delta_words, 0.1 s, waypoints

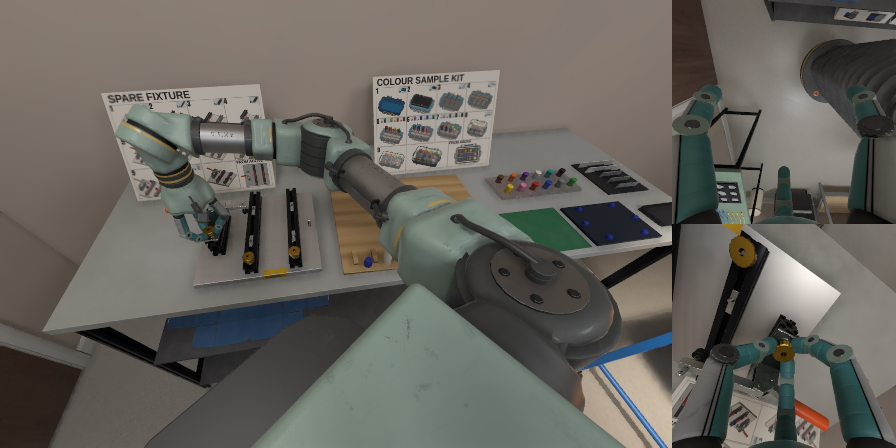R -293 452 375, 0 100 0, -99 0 -16, 18, tips 0 -17 146, 15 9 145, -12 12 145. L -434 229 -97, 0 100 0, 73 0 68, 142, tips 0 82 147, 71 -41 147, -71 -41 147. Base. Head -43 49. Camera 552, 0 75 66, 100 0 0

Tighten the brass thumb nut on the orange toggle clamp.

R right 1 up 1 near 1 tipaway 0 close 11t500501500i501499500m501501500 L right 1 tipaway 0 B500500500 E502500
